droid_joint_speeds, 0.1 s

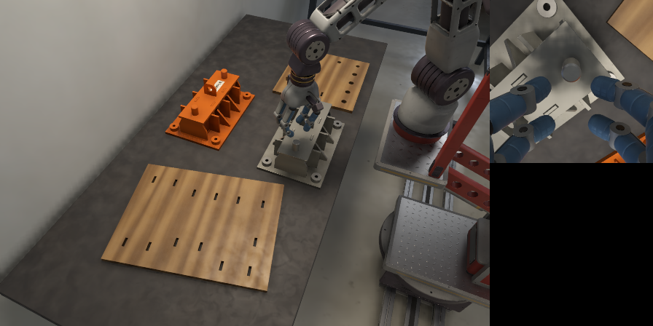R joints -44 14 113 0 53 -7, 631 323 166, 0 1 -100, 64 77 1, 32, tips 19 -24 147, 18 24 146, -18 22 146, -18 -23 146. Torso joints 380. Base. Camera 462 1039 840, 27 -60 -75, -91 -41 0

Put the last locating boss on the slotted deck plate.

[0.00, -0.12, -0.16, 0.00, 0.27, 0.00, 0.75, 0.000, 0.000, 0.000, 0.000, 0.000, 0.000, 0.000, 0.000, 0.000, 0.000, 0.000, 0.000, 0.000, 0.000, 0.000, 0.00]
